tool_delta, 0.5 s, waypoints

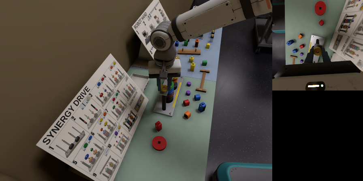R 54 476 443, 0 100 -1, -100 0 6, 27. Camera 638, -9 73 67, 99 12 0

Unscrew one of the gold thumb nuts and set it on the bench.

R509495481500499508473
